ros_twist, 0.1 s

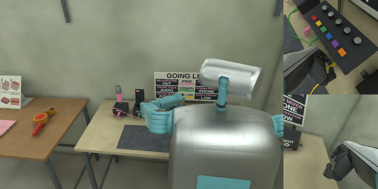R 467 -261 117, 31 15 -94, 80 -57 17, 11, tips 17 29 106, 17 66 108, 6 43 74. L 592 128 31, 19 -61 -77, -4 -79 61, 0, tips 16 -36 106, 19 -56 108, 7 -45 63. Base. Camera -622 170 967, 84 18 -51, 17 -98 -6

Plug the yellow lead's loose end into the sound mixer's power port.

right_twist: {linear: {x: 0.000, y: 0.000, z: 0.000}, angular: {x: 0.00, y: 0.00, z: 0.00}}
right_gripper: {position: 0.011}
right_thumb: {thumb_x: 0.000, thumb_y: 0.000, thumb_z: 0.000}
right_index: {index_x: 0.000, index_y: 0.000, index_z: 0.000}
right_middle: {middle_x: 0.000, middle_y: 0.000, middle_z: 0.000}
left_twist: {linear: {x: 0.019, y: -0.001, z: 0.001}, angular: {x: 0.00, y: 0.00, z: 0.00}}
left_gripper: {position: 0.000}
left_thumb: {thumb_x: 0.000, thumb_y: 0.000, thumb_z: 0.000}
left_index: {index_x: 0.000, index_y: 0.000, index_z: 0.000}
left_middle: {middle_x: 0.000, middle_y: 0.000, middle_z: 0.000}
cmd_vel: {linear: {x: 0.000, y: 0.000}, angular: {z: 0.00}}
